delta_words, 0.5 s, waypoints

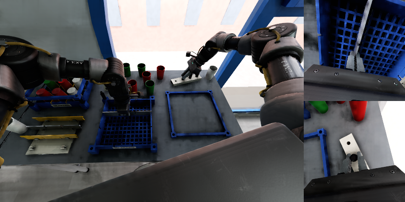R 221 547 605, -50 87 -2, -4 0 100, 19. L -133 554 315, 1 100 -1, 2 -1 -100, 3. Base. Head -17 54. Camera 1448, 0 81 58, 100 0 0

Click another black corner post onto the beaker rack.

R right 0 tipaway 0 close 18 L down 11 away 1 tipaway 0 close 3 B500500500
